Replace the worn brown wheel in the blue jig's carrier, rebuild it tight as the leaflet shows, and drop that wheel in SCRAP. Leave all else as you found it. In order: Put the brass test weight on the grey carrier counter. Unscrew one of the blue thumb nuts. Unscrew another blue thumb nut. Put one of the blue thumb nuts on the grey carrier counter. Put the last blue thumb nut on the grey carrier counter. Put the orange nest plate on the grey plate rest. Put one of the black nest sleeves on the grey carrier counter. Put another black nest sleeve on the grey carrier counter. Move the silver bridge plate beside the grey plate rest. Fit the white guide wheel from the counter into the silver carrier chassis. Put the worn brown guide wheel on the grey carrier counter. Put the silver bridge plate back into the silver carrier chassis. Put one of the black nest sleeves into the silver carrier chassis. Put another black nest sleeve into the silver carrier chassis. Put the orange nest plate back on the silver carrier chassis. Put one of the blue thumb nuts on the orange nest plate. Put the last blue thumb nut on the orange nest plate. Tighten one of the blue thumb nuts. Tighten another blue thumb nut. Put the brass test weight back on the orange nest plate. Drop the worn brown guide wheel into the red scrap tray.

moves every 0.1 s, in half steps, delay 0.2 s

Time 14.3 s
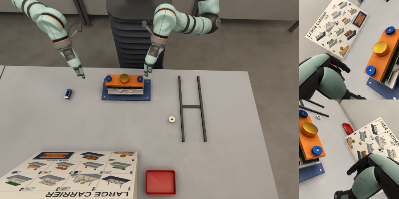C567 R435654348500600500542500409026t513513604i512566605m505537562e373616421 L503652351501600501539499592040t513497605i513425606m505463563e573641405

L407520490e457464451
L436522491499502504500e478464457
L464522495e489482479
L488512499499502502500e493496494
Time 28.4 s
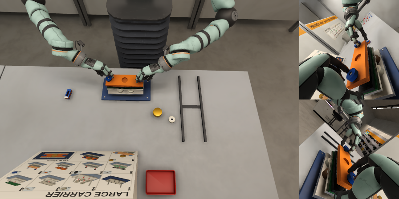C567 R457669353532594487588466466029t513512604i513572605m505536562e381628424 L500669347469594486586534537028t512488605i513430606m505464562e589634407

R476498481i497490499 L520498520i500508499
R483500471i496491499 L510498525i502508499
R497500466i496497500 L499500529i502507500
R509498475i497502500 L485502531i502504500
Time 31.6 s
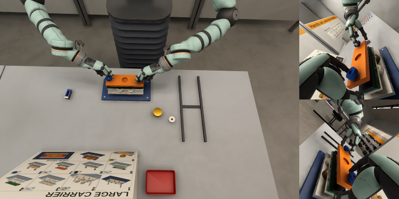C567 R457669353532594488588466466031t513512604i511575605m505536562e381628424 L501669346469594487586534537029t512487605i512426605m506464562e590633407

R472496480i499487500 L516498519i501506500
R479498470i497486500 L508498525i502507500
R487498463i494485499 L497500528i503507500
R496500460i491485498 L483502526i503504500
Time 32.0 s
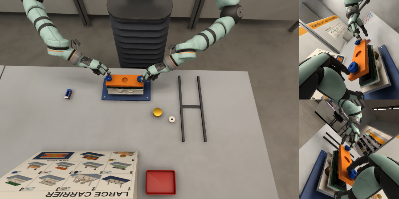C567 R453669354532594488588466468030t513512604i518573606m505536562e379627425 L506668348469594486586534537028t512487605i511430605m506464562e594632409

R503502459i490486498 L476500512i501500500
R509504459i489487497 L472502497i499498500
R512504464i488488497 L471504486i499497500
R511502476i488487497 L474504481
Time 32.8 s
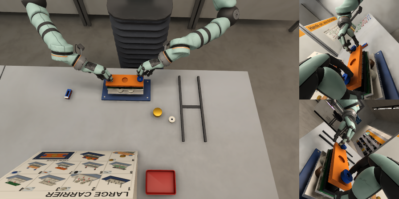C567 R459669348532594488588466467026t513512604i511564605m505536562e383628419 L499668352468594487587534536023t512487605i516439605m506464562e591635409

Ri498488498 L518496486
L512494495i499501500
Ri498489498 Li500503500
Li501503500
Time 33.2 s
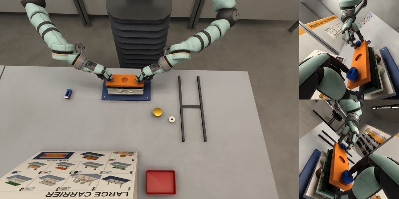C567 R459669348532594488588466466026t513512604i511565605m505536562e383628419 L500669346469594487586534537027t512487605i512430606m506464562e590633407

Ri499490498
Ri499490499 Li501503500
L499498504
R496498509i499490499 L505498505i501503500
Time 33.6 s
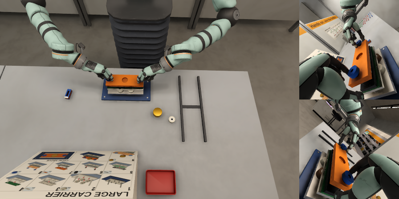C567 R459669349532594488588466466026t513512604i511565605m505536562e383628420 L501668346469594486586534537027t512487605i512432605m506464562e590633407

R495500519 L515498504
R491500527i500490498 L523496508
R485498527 L522496518i501505499
R476498519 L514496524i501506499
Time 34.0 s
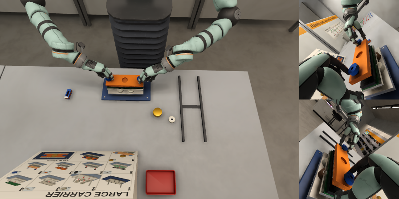C567 R459669351532594488588466466027t513512604i511568606m505536562e382628421 L503669346469594486586534537027t512487605i512431606m506464562e591633407

R467498508i501487498 L504496530i502506500
R464498495 L490496528i503504500
R465498483 L480498522i502500500
R478500474i499498500 L476500512i500497500
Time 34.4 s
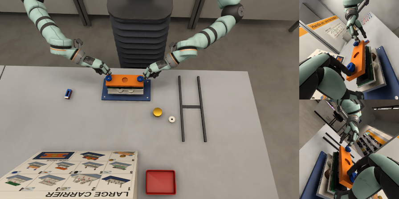C567 R455669355532594488588466467025t513512604i513563605m505536562e379627425 L507668351469594486586534537024t512487605i513437605m506464562e595632411

R493498471i500507501 L476498504i499495501
R506496477i500509501 L476498496i498491502
R517496484 L479498486i498489502
R522498487i500508501 L485498477i497488501
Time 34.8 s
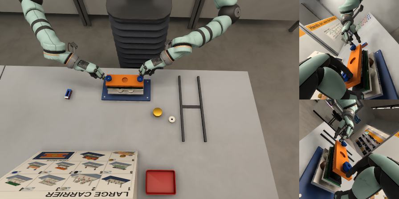C567 R451669349532594488588466466023t513512604i512560604m505536562e380627423 L501668354469594486587534537021t512487605i515442604m506464562e594634411

R529498493i500510502 L495498472i497490500
R534498505i501511502 L507496475i498494499
R530496518i501509501 L519496484i500502500
R521494528i502505500 L525494492i501504500
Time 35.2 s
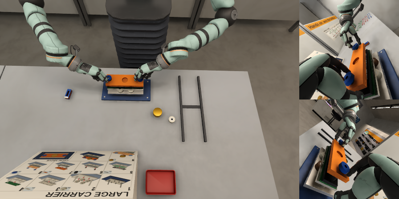C567 R455669346532594488588466466025t513512604i512564605m505536562e382627419 L498669348469594487587534537028t512487605i512429606m506464562e590634407

R508494531 L525494500i501504500
R497496528i500498500 L523498508i501504500
R486498521i500496500 L519498513i501506500
R481498516i499495500 L515498523i502507500
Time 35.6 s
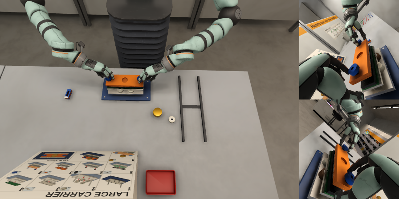C567 R458668351531594487588466466029t513512604i514571606m505536562e382628421 L503668346469594486586534537028t512487605i511429606m506464562e592632407

R477498508i499493499 L508498531i503508500
R473496499i499491499 L495498534i503507499
R470496490i498489499 L479498532i503505499
R471496478i497489499 L473498518i501500500
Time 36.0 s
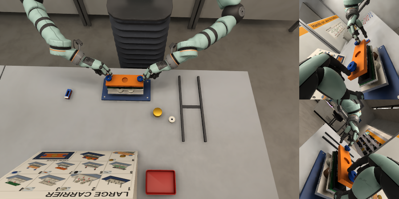C567 R455669354532594488588466467030t513512604i515573605m505536562e379627424 L507668350469594486586534538025t512487605i512435605m506464562e596632410

R481498464i495490499 L468500502i499497501
R498502460i495496499 L472500488
R516502471i498502500 L482500483i499497500
R524498486i500505501 L491498479
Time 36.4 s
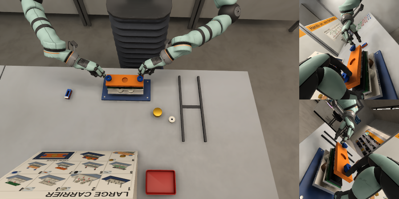C567 R451668350532594488588466467024t513512604i513561604m505536562e380626423 L501668354469594486587534537024t512487605i514437605m506464562e593634411

R527494499i501507501 L499496479i498496500
R528494510i501508501 L507494481
R526494519i501507501 L515496483i499500500
R520494528 L523496490i500501500
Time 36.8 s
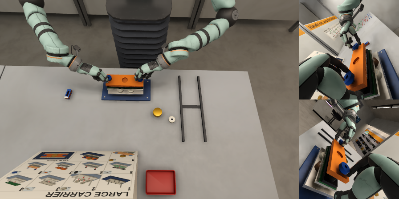C567 R455669346532594488588466466025t513512604i512563605m505536562e382627419 L498668349469594487587534537027t512487605i512432605m506464562e590634407

R510496532 L527496499i500502500
R499496529 L525496507i501503500
R488496524i501497500 L521496516e514502516
R479498515i501496500 L515498523i502505500
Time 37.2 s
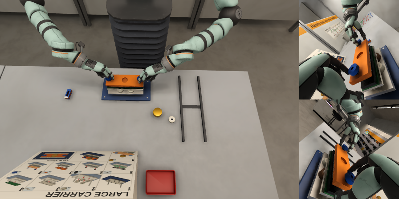C567 R458668351531594488588466466029t513512604i513571606m505536562e382627421 L503668346469594486586534537028t512487605i511430605m506464562e592632407

R475498508i501494499 L505498528i502506500
R471496499i499492499 L497498528i503506500
R470496488i498491499
R475496477i497491499
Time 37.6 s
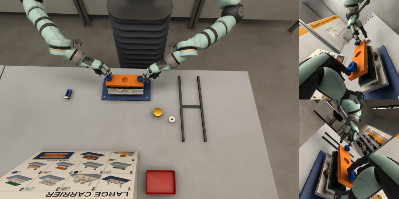C567 R455668354531594488588466467029t513512604i516571606m505536562e379627424 L507668350469594486586534538025t512487605i511435605m506464562e596632410

R484498465i495491499 L494498498i500499500
R498502462i495497500 Li499498500
R514500471i497501500 Li499497500
R525498484i497504501 Li499494501
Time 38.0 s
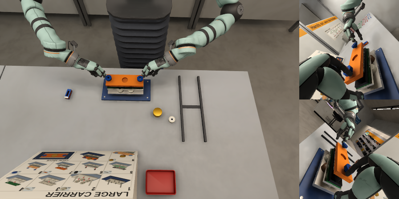C567 R451668350532594488588466467023t513512604i514560604m505536562e380626423 L505668352469594486586534537024t512487605i514438605m506464562e596633411

R530496497i498507501 Li498492501
R527496509i499508501 Li498491501
R524496519i499508500 Li498491500
R518496525 Li498490500
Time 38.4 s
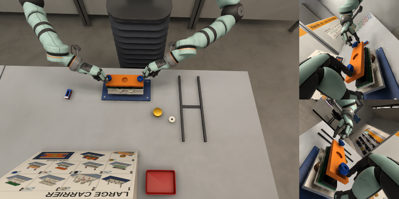C567 R455668346531594488588466466025t513512604i512562605m505536562e382627419 L506668351469594486587534537023t512487605i513438605m506464562e596632411

R507496529i501501500
R495498528i501499500 Li499490500
R486498523i502497500
R479498515i501495500 Li499490499
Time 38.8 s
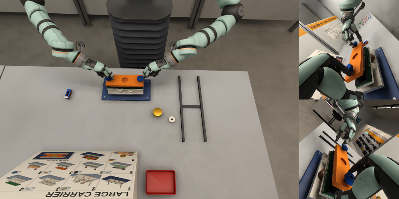C567 R459668351531594487588466466029t513512604i511570605m505536562e382627420 L506668352469594486587534537024t512487605i512436606m506464562e596632411

R473498507i501494500
R469498498i500493500 Li499490499
R471496486i499492500
R476498473i497491500 Li499491500
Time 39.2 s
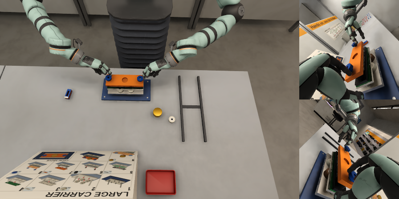C567 R455668354532594488588466467029t513512604i515572605m505536562e379626424 L507668352469594486587534537025t512487605i513435605m506464562e596632411

R484498465i495490499
R496502460i493495499 Li500492500
R511502468i496501500
R515500481i497506501
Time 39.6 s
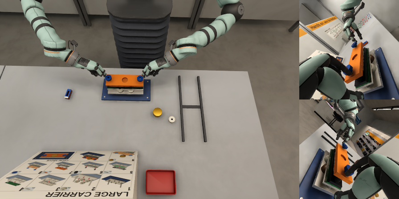C567 R451668350532594488588466467023t513512604i514558605m505536562e379626423 L506668352469594486587534537025t512487605i512434605m506464562e596632411

Ri498508501
R506498500i498510500 Li498488501
Ri499510500
Ri499510500 Li498487500
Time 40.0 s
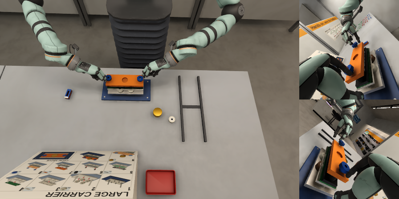C567 R453668347532594488588466466023t513512604i512559605m505536562e381626419 L506668352468594486586534537025t512487605i514436605m506464562e596632411

Ri500506500
hold
Ri501501500 Li497488499
Ri501499500
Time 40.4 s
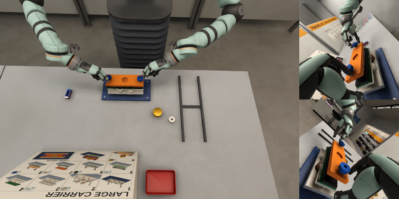C567 R454668347532594488588466466028t513512604i511570605m505536562e382626419 L507668352468594486586534537025t512487605i513434606m506464562e596632411

Ri502498500 L494500498
R495498495i502497501 L486500505
R497498489i502496501 L477500510
R511498490 L471500509i498487499
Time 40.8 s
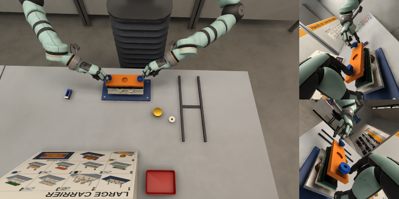C567 R454668347531594488588466466029t513512604i512570605m505536562e382626419 L506668352469594486586534537025t512487605i513435606m506464562e596632411

R526498496502500501500i500498500 L464500503i499485499
R522494502505500512500 L465500493i499482500
R514492504509500521500 L471500478i498480500
R514490504511500528500 L483498469i497483499
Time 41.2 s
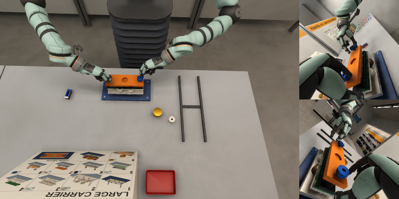C567 R458668345530595489588468466027t513512604i513567606m505536562e384627416 L502668354468594486586535537023t512487605i513438605m506464562e594634411

R515490506511500530500 L497498472i500501500
R518488511511500530500 L511496480i501511501
R517486513510500525500 L521494489i501513501
R510488509505500514500 L524494496i501509500
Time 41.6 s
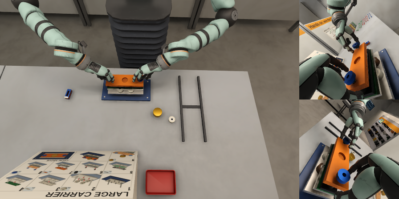C567 R460667346509600497593490464027t513512604i513566606m505536562e384620408 L498668347469594487587534537031t512487605i511422605m506464562e590634407

R503492505501500504500 L524498502
L522498512
L518498519i501504500
L510498525i502503500
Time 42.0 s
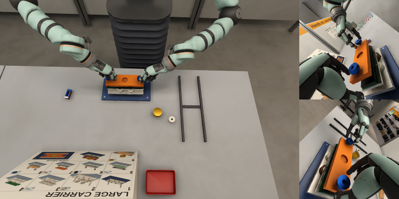C567 R461665348500600500593500464027t513512604i513566606m505536562e385616403 L504668346469594486586534537027t512487605i511432605m506464562e592632407

L500498531i502502500
L488498530i502499501
L479498523i502497501
L474498512i501496501
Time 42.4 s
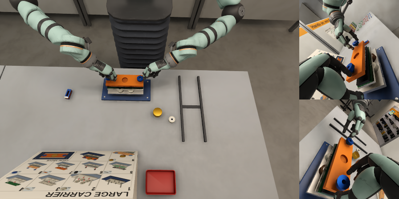C567 R462665348500600500593500464027t513512604i513566606m505536562e385616403 L506668351469594486586534537024t512487605i513437605m506464562e596632411

L471498501i500495500
L474498489i499494500
L482498483i499495500
L493498480
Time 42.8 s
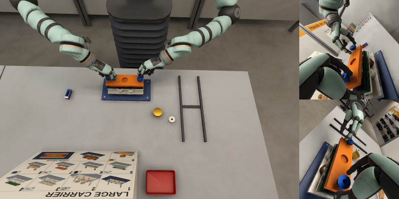C567 R461665348500600500593500464027t513512604i513566606m505536562e385616403 L500668353469594486587534537025t512487605i515436606m506464562e593634411

L499496479501500498500i498500500
L497492487505500489500
L491488494509500480500
L488488497511500474500i500502500
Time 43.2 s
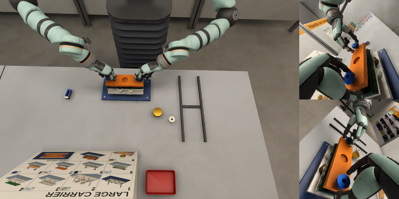C567 R461665347500600500593500464027t513512604i513566606m505536562e385616403 L498668348471595487587532537027t512487605i513431606m506464562e590633407

R499498502 L486488496512500470500i500502500
L486488496512500470500
L490488497511500474500
L496492499506500485500
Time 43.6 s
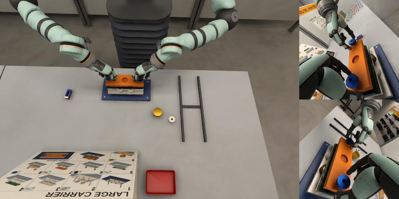C567 R461665348500600500593500464027t513512604i513566606m505536562e385616403 L496666347491599496592510539026t512487605i512433606m506464562e585628397

hold
L501496504
hold
Rt500502501i500497500 Lt500497500i500503500
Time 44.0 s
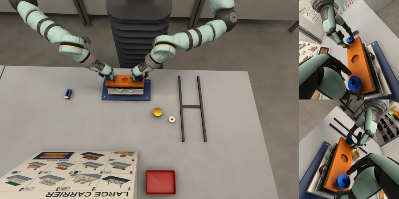C567 R461665347500600500593500464027t513512604i513566606m505536562e385616403 L496665347500600500592500539026t512487605i512433606m506464562e581624391

Rt500505501i500495500 Lt500495500i500505500
Rt500505500i500494500 Li500506500
Rt500505500i500494500 Lt500495500i500506500
Rt500505500i500494500 Lt500496500i500507500
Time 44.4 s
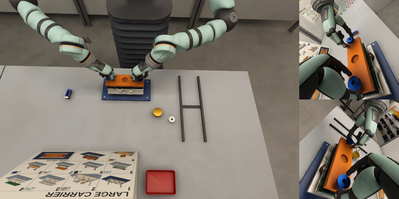C567 R461665348500600500593500464023t513515605i513563606m505536562e385616403 L496665347500600500592500539021t512484605i512437606m506464562e581624391

Rt500505500i500494500 Lt500496500i500507500
Rt500505500i500494500 Lt500498500i500507500
Rt500501499i500498499 Li500504499
Rt500505498i500494498 Lt500493499i501507498m500500499
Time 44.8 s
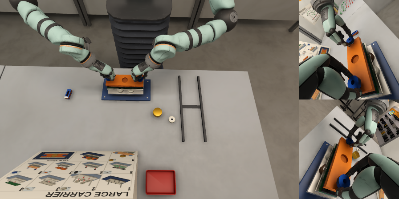C567 R461665348500600500593500464015t513519605i513557606m505536562e385616403 L496665347500600500592500539015t512481605i512443606m506464562e581624391

Rt500510498i501490497m500500498 Lt501489497i502510497m500500497
R501494502t501512497i502489497m500500497 L501494502t501487497i502511497
R501480502i502489497 L501482502t502486497i502512497m500500497
R497464503500502500500m500500497 L503468503t501487497m500500497e502492494
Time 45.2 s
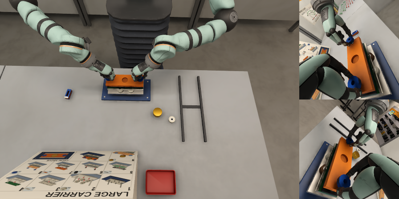C567 R461665347500600500593500464013t513520604i513556605m505536561e385616403 L496665347500600500592500539013t512480605i513445606m506464561e581624391

R480460507500512500500m500500497 L513458506500496500500
R462466511500524500500 L527456507500490500500t501488497m500500497
R448476515500540500500 L539466508500474500500
R440488517500554500500m500500497 L549482511500458500500
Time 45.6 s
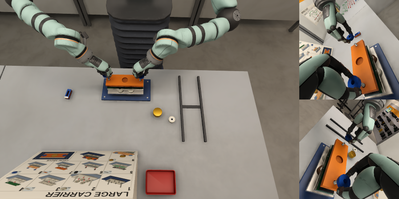C567 R458659348500600500591500458013t513521604i513556605m505536557e382613404 L498658347500600500591500541012t512479605i513445606m506464557e583622390

R438506517500560500500 L559494513500452500500m500500498
R442528516500558500500 L566508515500450500500
R451562512500550500500 L560532514501450498500
R463592509500538500500m500501499 L551558509501454498500t502488497m500499498
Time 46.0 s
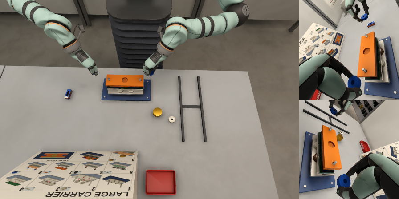C567 R444659351500600500566500425013t513521604i513556605m506537555e373609414 L509656350500600500574500568012t512479604i513445606m506464555e592621395

R476608506499528502500 L538586506500466500500
R489608503499520502500 L523604506500476500500
R497584503499510502500 L513602506499484498500
R501556504 L505590503498490499500
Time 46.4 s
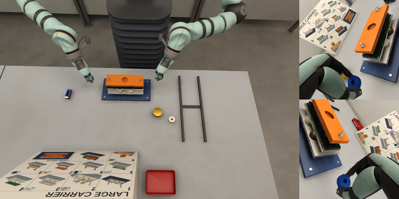C567 R437679353500600500543500410013t513521604i513556605m506537553e374620424 L519671351500600500549500587013t513479604i513444606m506463553e596628406

R501536502 L501566502
R501522502 L499542504
R501510502 L499526502
L502518501
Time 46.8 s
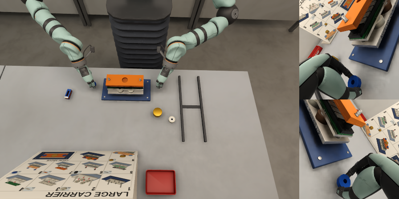C567 R437691353500600500541500409013t513521604i513556605m506537553e379628427 L520689352500600500544500590013t513479604i513444606m506463553e593636414

L499510502
hold
hold
hold
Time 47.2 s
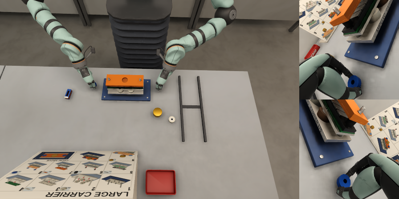C567 R437692353500600500541500409013t513521604i513556605m506537553e379628427 L520692352500600500544500590013t513479604i513444606m506463553e591638415

hold
hold
L499498502
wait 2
Lt501491498i501510497
Lt500497499i500503499
Lt500501500i500499500
Lt500501500
Lt500502500i500498500
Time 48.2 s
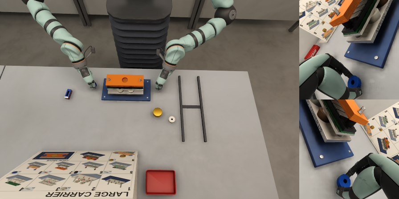C567 R437692353500600500541500409013t513521604i513556605m506537553e380628427 L520692352500600500544500590014t513480604i513444606m506463553e591638415

Lt500502500i500498500
Lt500505500i500493500m500500501
Lt500510500i500489500m500501505
Lt500514500i500485500m500502506
Lt500517500i500484499m500501506
